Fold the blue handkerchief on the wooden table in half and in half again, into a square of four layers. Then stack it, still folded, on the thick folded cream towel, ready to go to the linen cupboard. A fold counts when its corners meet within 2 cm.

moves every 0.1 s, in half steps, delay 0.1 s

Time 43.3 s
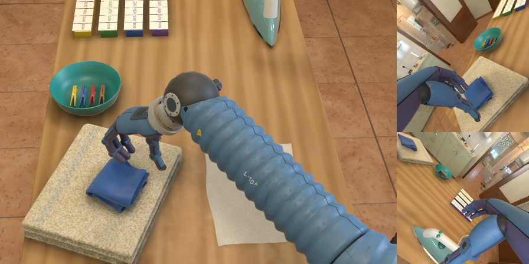C548 R561674573500600500400500495117t515473639i523611642m506611642r489612637e686661631 L477706421498600500589502455055t515493644i523423642m506423642r489423638e581664316

L500502497502498504500t500499500i500501500m500501500r500503500
L494514498505496511500t500494501i499503499m500502499
L490526497507494515500t500499500i500502500m500501500r500501500
L491528499507494515500t500497500i500504500m500504500r500503500
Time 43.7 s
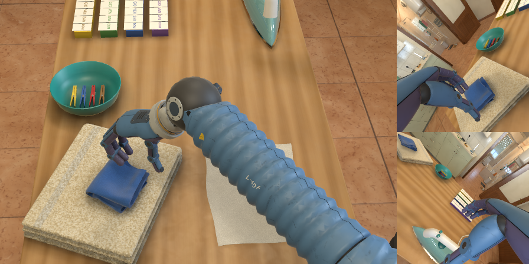C548 R561674573500600500400500496117t515473639i523611642m506611642r489612637e686661631 L476708421493600502590507457051t515491644i523425642m506424642r490425638e581665315

L492530497507494515500t500496500i500504500m500504500r500505500e501524491
L494528498507496517500i500505500m500505500e501524491
L494528498507496517500t500495500i500505500m500505500r500505500e503530490
L497528498508494516500t500495500i500504500m500504500r500505500e505528489
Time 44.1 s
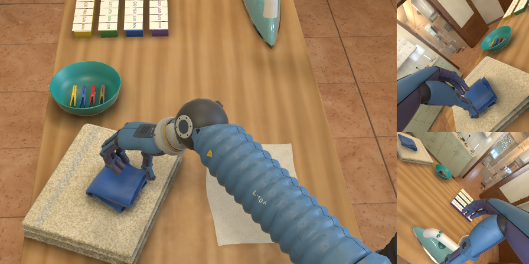C548 R561674573500600500400500496117t515473639i523611642m506611642r489612637e686661631 L473715421481598507590521462041t515486644i523431642m506430642r490430638e583671311

L501532498508494516500t500495500i500505500m500505500r500505500e505534489
L502528497508494516500t500495500i500505500m500505500r500505500
L502532497505496511500i500504500m500505500
L501526498503498507500t500498500i500501500m500501500r500502500
